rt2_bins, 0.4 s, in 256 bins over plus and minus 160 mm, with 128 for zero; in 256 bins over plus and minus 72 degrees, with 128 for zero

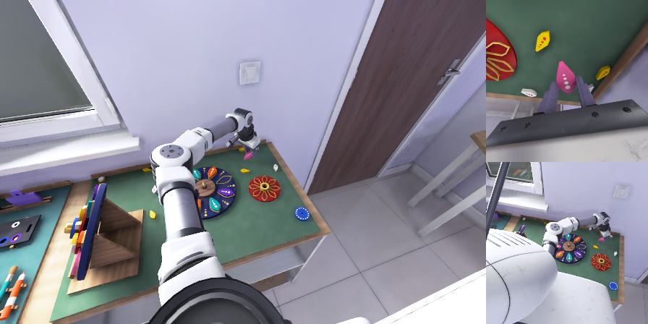R 876 -270 828, 13 -22 -97, 88 47 1, 34. Base. Camera 247 -26 1438, 67 -22 -71, -31 -95 0

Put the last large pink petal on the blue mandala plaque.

0 87 202 130 128 128 111 198 128 128 128
